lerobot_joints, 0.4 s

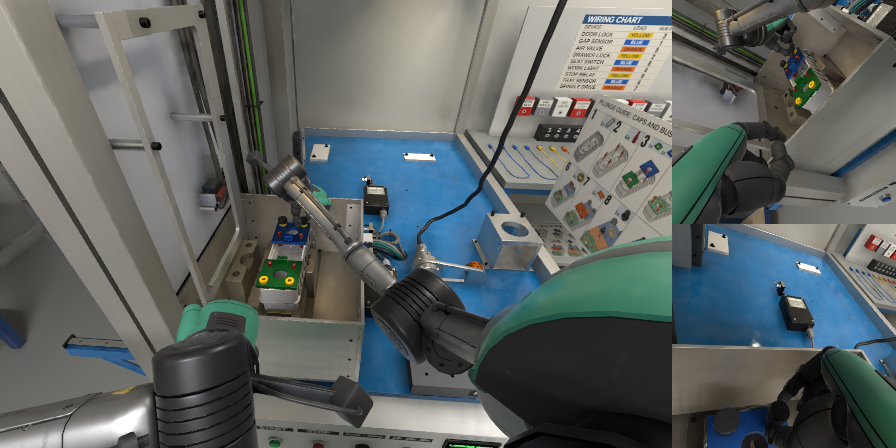R joints 43 16 -12 67 -13 -85 78, 640 -358 980, 23 6 -97, 30 -95 1, 9, tips 16 30 125, 15 65 125, 7 44 74, -10 40 66, -21 39 60. L joints 81 15 -91 130 34 -103 69, 319 -62 1073, 26 25 -93, -83 55 -9, 0, tips 33 -78 95, 29 -110 121, 5 -40 64, -10 -37 59, -22 -38 54. Torso joints 364. Base. Head -36 36. Camera 83 -51 1437, 65 -47 -60, -58 -81 2
{"right_j1.pos": 43.3, "right_j2.pos": 15.5, "right_j3.pos": -12.2, "right_j4.pos": 67.4, "right_j5.pos": -13.4, "right_j6.pos": -85.3, "right_j7.pos": 78.1, "right_grip.pos": 10, "right_thumb_x.pos": 15.5, "right_thumb_y.pos": 30.0, "right_thumb_z.pos": 124.7, "right_index_x.pos": 15.1, "right_index_y.pos": 64.9, "right_index_z.pos": 125.1, "right_middle_x.pos": 6.7, "right_middle_y.pos": 43.9, "right_middle_z.pos": 73.5, "right_ring_x.pos": -9.8, "right_ring_y.pos": 40.0, "right_ring_z.pos": 65.8, "right_little_x.pos": -21.5, "right_little_y.pos": 38.8, "right_little_z.pos": 59.6, "left_j1.pos": 80.6, "left_j2.pos": 14.9, "left_j3.pos": -90.9, "left_j4.pos": 130.4, "left_j5.pos": 33.6, "left_j6.pos": -103.3, "left_j7.pos": 68.5, "left_grip.pos": 0, "left_thumb_x.pos": 32.6, "left_thumb_y.pos": -77.6, "left_thumb_z.pos": 94.6, "left_index_x.pos": 28.7, "left_index_y.pos": -109.6, "left_index_z.pos": 121.3, "left_middle_x.pos": 5.4, "left_middle_y.pos": -40.3, "left_middle_z.pos": 64.3, "left_ring_x.pos": -9.7, "left_ring_y.pos": -37.4, "left_ring_z.pos": 58.9, "left_little_x.pos": -22.2, "left_little_y.pos": -37.8, "left_little_z.pos": 54.0, "t1.pos": 364.5, "forward.pos": 0.0, "left.pos": 0.0, "turn_left.pos": 0.0, "pan.pos": -35.6, "tilt.pos": 35.5}

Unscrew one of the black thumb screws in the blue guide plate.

{"right_j1.pos": 43.7, "right_j2.pos": 22.7, "right_j3.pos": -16.0, "right_j4.pos": 68.6, "right_j5.pos": 3.3, "right_j6.pos": -77.3, "right_j7.pos": 44.6, "right_grip.pos": 0, "right_thumb_x.pos": 15.8, "right_thumb_y.pos": 46.5, "right_thumb_z.pos": 119.4, "right_index_x.pos": 17.2, "right_index_y.pos": 50.6, "right_index_z.pos": 120.9, "right_middle_x.pos": 6.7, "right_middle_y.pos": 44.1, "right_middle_z.pos": 68.8, "right_ring_x.pos": -9.8, "right_ring_y.pos": 40.0, "right_ring_z.pos": 61.0, "right_little_x.pos": -20.2, "right_little_y.pos": 39.9, "right_little_z.pos": 54.8, "left_j1.pos": 80.6, "left_j2.pos": 14.8, "left_j3.pos": -90.9, "left_j4.pos": 130.4, "left_j5.pos": 33.7, "left_j6.pos": -103.4, "left_j7.pos": 68.5, "left_grip.pos": 0, "left_thumb_x.pos": 32.8, "left_thumb_y.pos": -77.9, "left_thumb_z.pos": 95.0, "left_index_x.pos": 29.3, "left_index_y.pos": -109.0, "left_index_z.pos": 121.3, "left_middle_x.pos": 5.4, "left_middle_y.pos": -40.3, "left_middle_z.pos": 64.2, "left_ring_x.pos": -9.5, "left_ring_y.pos": -37.6, "left_ring_z.pos": 59.6, "left_little_x.pos": -22.1, "left_little_y.pos": -37.8, "left_little_z.pos": 54.0, "t1.pos": 364.3, "forward.pos": 0.0, "left.pos": 0.0, "turn_left.pos": 0.0, "pan.pos": -35.6, "tilt.pos": 35.5}
